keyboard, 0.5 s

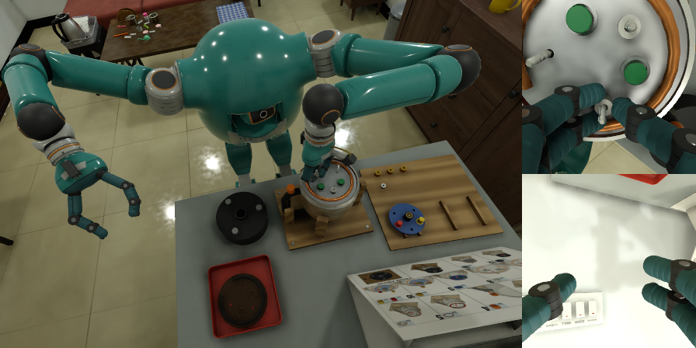R -336 462 205, 53 54 -66, 78 0 62, 50, tips 0 -34 146, 12 33 147, -12 33 147. L 72 584 359, 0 100 1, -62 1 -78, 3, tips 0 10 146, 12 -11 147, -12 -9 147. Base. Camera 784, -9 84 53, 99 11 0

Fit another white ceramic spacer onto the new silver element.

R> x1 L> z11 thumb 0 7 0 index 0 -7 0 middle 0 -7 0
